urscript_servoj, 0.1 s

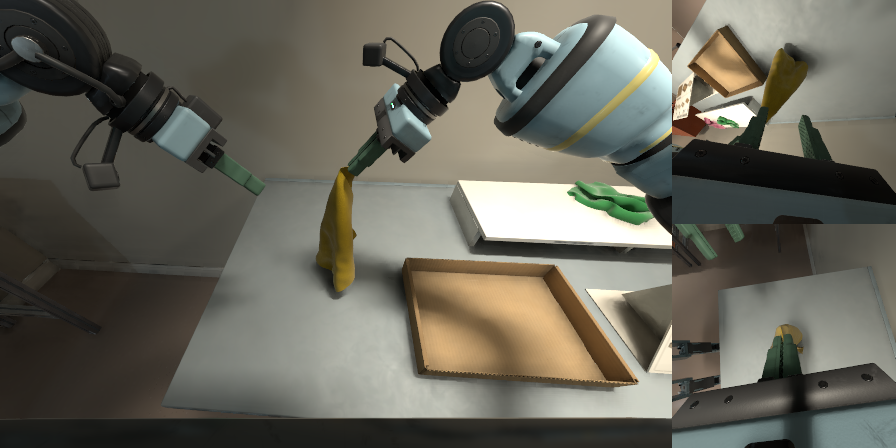R joints 114 32 -74 94 107 -74 -28, 518 -35 351, 7 59 -80, 100 -1 8, 2. L joints 135 52 -94 116 -69 64 19, 460 133 363, 23 -50 -83, 73 65 -19, 44. Torso joints 454. Base. Head 0 46. Camera 165 0 571, 70 0 -72, 0 -100 0
servoj([1.9982, 0.5584, -1.2830, 1.6367, 1.8648, -1.2855, -0.4807]) # right
rq_move(251) # right
servoj([2.3607, 0.9142, -1.6341, 2.0164, -1.1982, 1.1221, 0.3315]) # left
rq_move(154) # left
set_torso([0.454])
set_base([0.000, 0.000, 0.0000])
set_head([-0.0009, 0.7978])

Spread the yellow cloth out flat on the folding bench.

servoj([2.0811, 0.5215, -1.3165, 1.6086, 1.8405, -1.3937, -0.4397]) # right
servoj([2.2806, 0.9633, -1.6350, 2.0564, -1.2223, 1.0013, 0.2266]) # left
set_torso([0.455])
